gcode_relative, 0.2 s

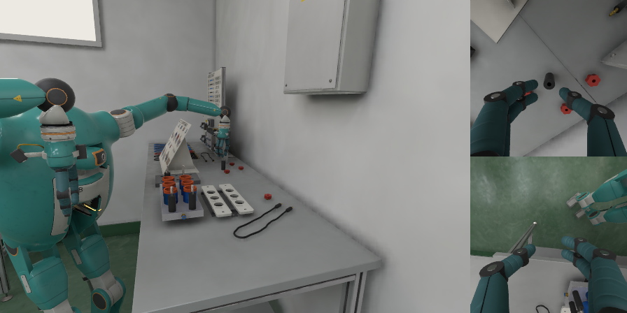R 389 -208 156, -2 1 -100, -81 59 2, 40, tips 0 -29 146, 12 28 147, -12 28 147. L 308 702 94, -1 -3 -100, 6 100 -3, 33, tips 0 25 146, 12 -25 147, -12 -25 146. Base. Camera 943 -524 390, -40 89 -22, 91 42 2

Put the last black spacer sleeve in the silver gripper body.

T1 G91 G1 X0.0 Y0.0 Z0.0 A0.0 B0.0 C0.0 S40.3
T2 G91 G1 X-0.2 Y0.2 Z-2.2 A0.0 B0.0 C0.0 S32.5
